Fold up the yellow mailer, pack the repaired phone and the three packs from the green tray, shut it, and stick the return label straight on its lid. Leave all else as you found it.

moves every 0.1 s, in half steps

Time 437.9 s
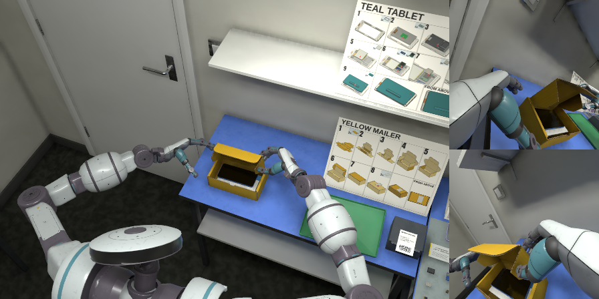C553 R520889524421555527520483596034t521531653i530586654m506585654e589877374 L459906544583540462457504410119t522518650i530367652m506368654e303890484

L499472513507504504500t500494502i500512502m500511501
Ri500499501 L498472511508504507500t500492502i500510501m500511500e505480510
L501472511509504505500t500490502i500509500m500511500
L501472511509506505500t500492501i500509500m500511500
Ri500499500 L506480508506504505500t500493500i500510500m500511500
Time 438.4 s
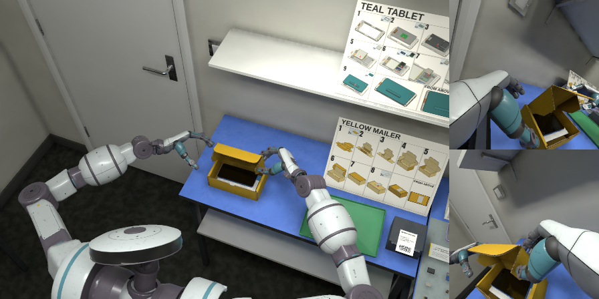C553 R520889524421555527520483596035t521530653i530586655m506585654e589877374 L459900547580546461453508412101t522506653i530384655m506385654e305887486

L512476505505504504500t500493500i500510500m500511500
Rt500501500 L516478500506504502500t500491500i500511500m500511500
Ri500499499 L514476499506504502500t500490500i500511500m499511500
L514476499506502502500t500489500i500511500m499511500
L516476500505502504500t500489500i500511500m500511500
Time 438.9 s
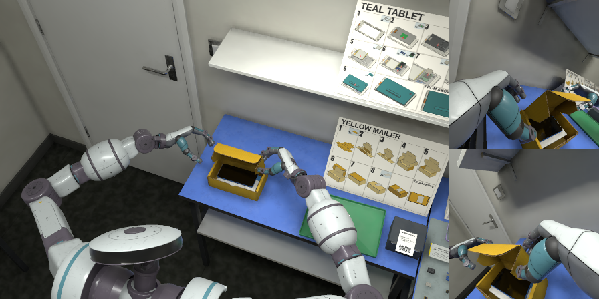C553 R520889524421555527520483596034t521531653i530585655m506585654e589877374 L462894547577550461450511414071t522493653i530401655m506402654e308885489

L517478499505502504500t500488500i500511500m500512500e512482513
L516478500505504504500t500488500i500510500m500505500
L514478502506504502500t500489500i500505500m500505500
Ri500499500 L514482502506504502500t500489500i500504500
L509488502t500499500i500501500m500501500
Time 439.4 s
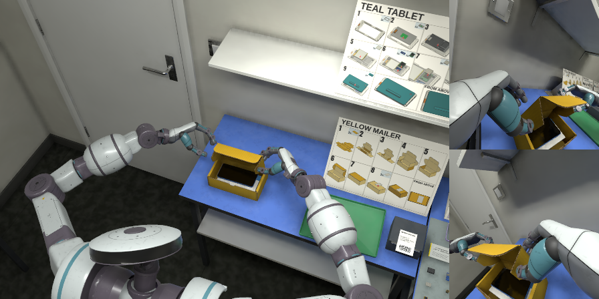C553 R520889524421555527520483596034t521531653i530585654m506585654e589877374 L466889547575554461447513416042t522476653i530413655m506414654e312882492

L503494500502500501500t500496499i500506499m500503499
Lt499500500i500501500m500501500
Lt500496500
Lt500496501
L506502500t500497500i500501500
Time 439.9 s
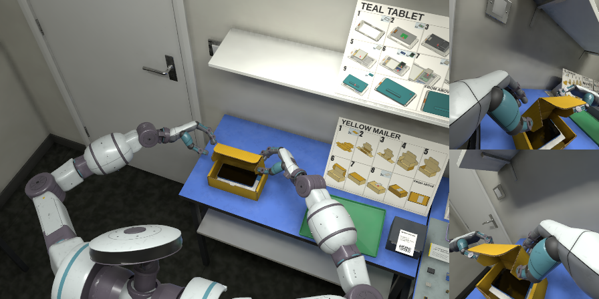C553 R520889524421555527520483596034t521531653i530585655m506585654e589877374 L466888547574555462447514416036t522472653i530416655m506415654e312881493

L514502496t500491498i500505498m500503499
L521502492501500498500t500499500i500499500m501500500
Rt501500500 L523502489m500499500
L523502489t500503501e511494509
L525500490
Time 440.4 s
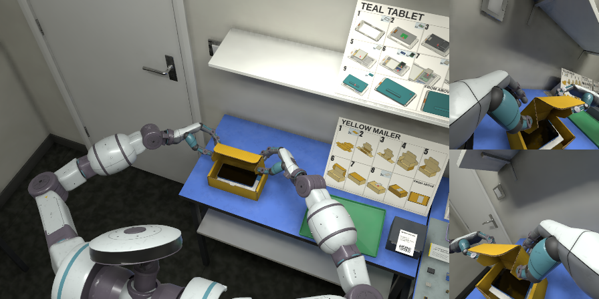C553 R520889524421555527520483596034t521531653i530585655m506585654e589877374 L471889546575554462447514416034t521469653i530415655m506415654e315882494

L524498491
L523498489
L518500489502498501500
Rt500501500 L511500488
L502500491503500500500
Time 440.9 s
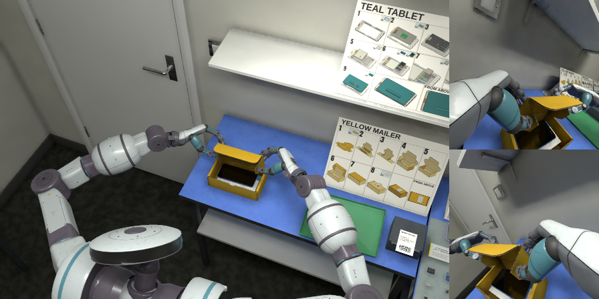C553 R520889524421555527520483596034t522531653i530585655m506585654e589877374 L476889543575555463447515416034t521469653i530415655m506414654e317881496

Ri499499500 L498500496501500498500
hold
Lt500499500
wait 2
R494504495507500498500i501499500 L498504493508500497500
R489508488515500495500 L495508485518500492500
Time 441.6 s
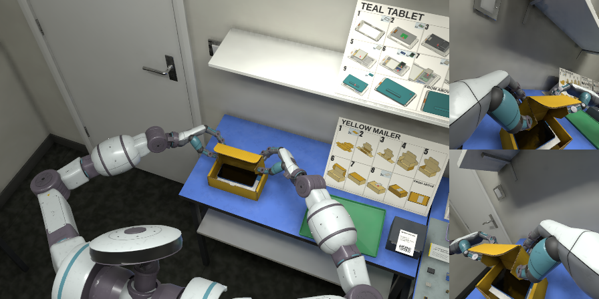C553 R520889524421555527520481596034t521531653i529585655m506585654e589877374 L476889542575555464448517417034t521469653i530415655m506414654e316881495

R487510481521500492500e503504473 L491512476522500490500
R490510478522500490500 L489512477524500491500
R492514479524500491500t500499500 L490514478524500491500
R492518482524500491500i500499499 L493518481525500490500
R490520484524500491500 L495520482523500489500t500501500
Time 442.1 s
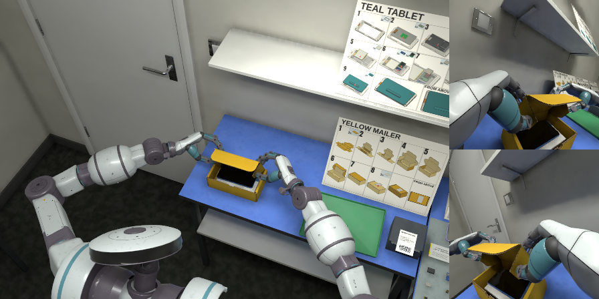C553 R518892519425555538518462591034t521531653i530585655m506585654e589880367 L473892538580555476450538422034t521469653i530414655m506414654e310885491

R492520485522498490500i500498499 L496520483522502490500
R494516489515498495500 L498514487514502493500
Li500502499m500501500
Rt500501500
R499502502500500500500m499500500 Li500502500
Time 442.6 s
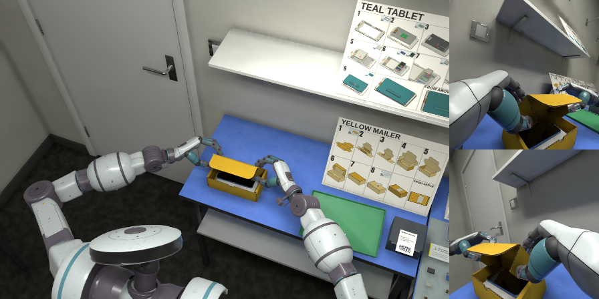C553 R517895517427553544516451586035t521530653i530585654m506585654e588886364 L473894535582553481452549427035t521470653i530415654m506414654e309888488

hold
Ri499499500
L500502500
R498506496497502500500i499499501 L498508499t501499501e497488503
R497510492499504502500 L497514497500502500500e496478505
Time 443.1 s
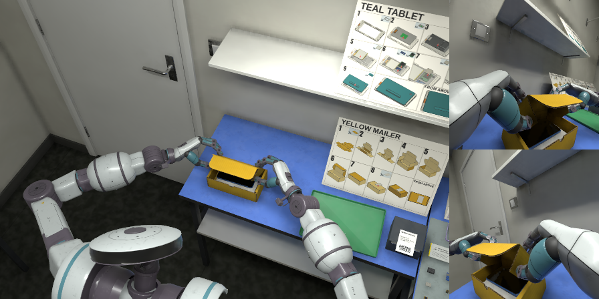C553 R517895517428554544517452586035t521531653i529585655m505586654e588885363 L473895535582553481451548427035t521470654i530415655m506414654e308888489

R496514489505504497500m501500500 L497518495504504498500i501501500
R496516489514502493500i501498500 L497520495512502495500m500502501
R495520490518500492500m501499500 L497522492517500493500
R497520492517500493500m500498500 L498520490518500492500t500499499m500502500
R498514496512500495500i500499499 L498514493512500495500i499501499
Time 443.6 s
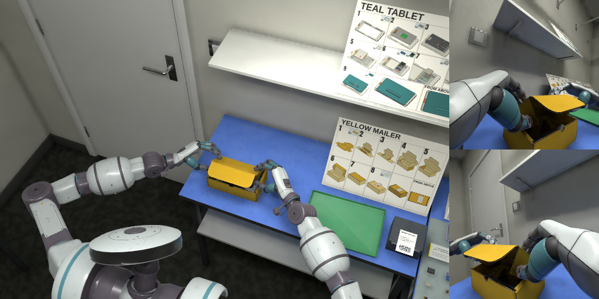C553 R516899514431552551515441580035t521531653i530584655m506587655e586892360 L472899534585551486453559434034t522469654i531416655m506414655e307888487

Rm500497500 Li499500500m500502499
L501504498i499499500
Lm500503499
Rt501501499i500501500m499498499
R503500500 Lm500503499
R508498497m499498499
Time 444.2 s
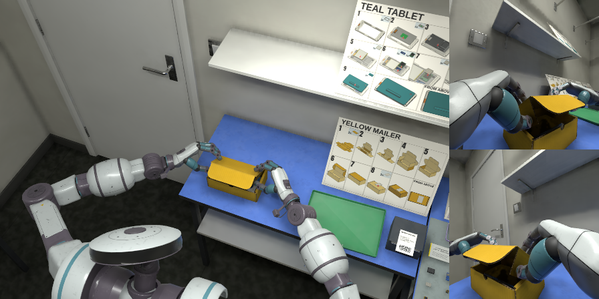C553 R516899515432551552515440579034t521531653i530585654m506586655e585895359 L472899533585551486453560435034t521469653i530415655m506414655e306890486

R515498495t501500500 Lt500500499
R515498495 Lm500504499
R518496495499500502500t500499501
R522492493495500503500m501500500
R529488491492500503500m501501500 Lt500502501i500501500m500503499
